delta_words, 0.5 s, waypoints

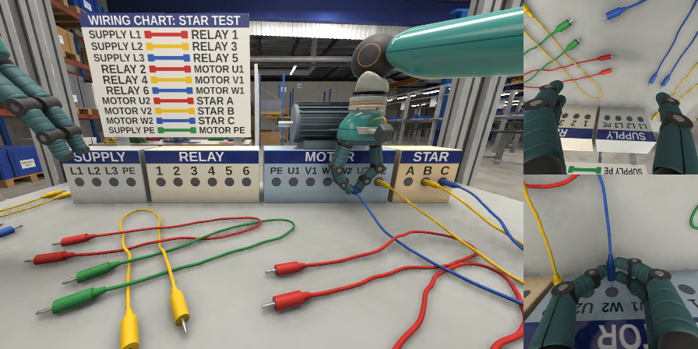R 194 123 379, 0 100 7, -100 0 -1, 7, tips 0 -12 145, 12 13 146, -12 12 146. L -309 25 229, 0 98 20, -100 1 -1, 126, tips 0 75 145, 12 -74 147, -12 -74 147. Base. Head 0 15. Camera 184, 0 26 97, 100 0 0

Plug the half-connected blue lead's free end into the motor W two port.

R up 3 away 5 ccw 1 close 7t500514494i500489496m500488495 L right 0
